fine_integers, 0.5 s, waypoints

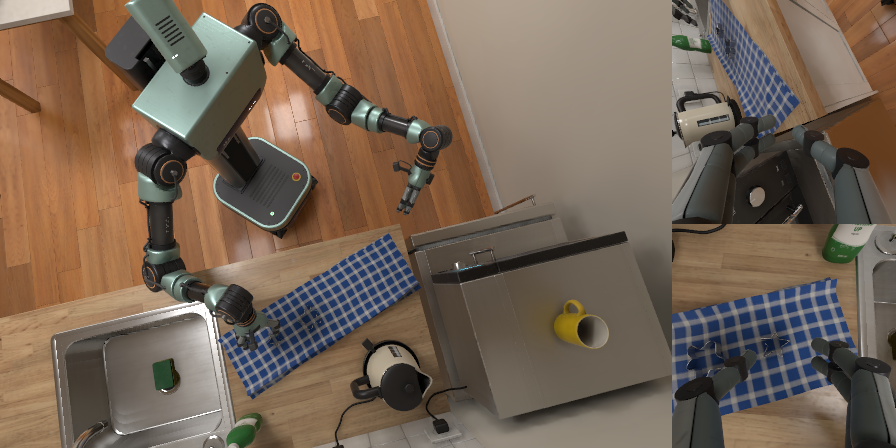R 522 -507 109, 36 -33 -87, -61 -79 5, 60, tips 0 -39 146, 12 38 147, -12 38 147. L 683 54 116, 12 -73 -68, -10 67 -74, 18, tips 0 18 146, 12 -17 147, -12 -17 147. Camera 627 -266 1225, -9 14 -99, 85 52 0
52207,-50670,10927,27107,-9065,6752,6003,0,-3910,14569,1152,3789,14709,-1152,3818,14697,68255,5446,11590,-2148,28092,-12303,1767,0,1801,14597,1152,-1677,14666,-1151,-1676,14665

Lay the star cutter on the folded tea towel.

47788,-49722,14076,26090,-10971,6441,6050,0,-3993,14568,1152,3755,14706,-1152,3873,14692,68255,5435,11590,-2146,28090,-12300,1728,0,1828,14615,1151,-1747,14622,-1151,-1732,14664
